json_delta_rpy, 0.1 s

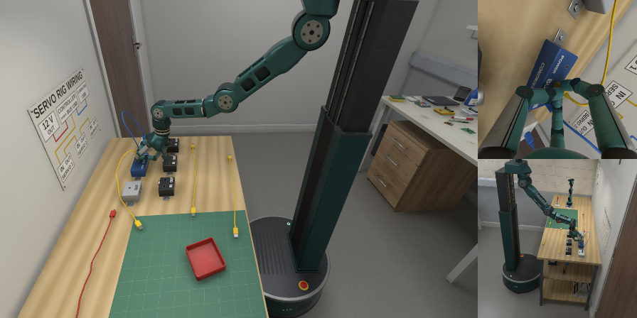R 675 -51 52, 69 11 -72, 72 4 69, 6, tips 0 3 141, 13 8 151, -13 8 151. Base. Camera 324 857 701, -6 -82 -57, -100 3 6

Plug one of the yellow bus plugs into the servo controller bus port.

{"arm": {"position": {"x": -0.1, "y": 0.1, "z": 1.3}, "thumb": {"thumb_x": 0.0, "thumb_y": -1.0, "thumb_z": 0.1}, "middle": {"middle_x": -0.4, "middle_y": 1.2, "middle_z": 0.3}}}
